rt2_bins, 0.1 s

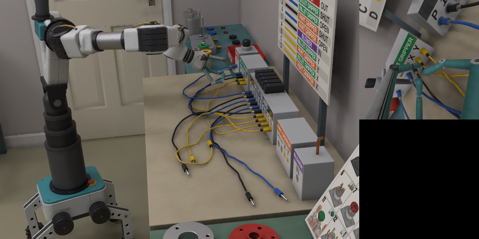R 722 -308 71, 82 -28 -50, -47 16 -87, 9, tips 0 0 200, 14 8 146, -13 8 146. Base. Camera -243 -2065 877, 33 83 -45, 91 -40 -6

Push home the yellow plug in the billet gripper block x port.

0 129 128 126 128 128 128 243 128 128 128 128 128 128 128 128 128 128 128 128
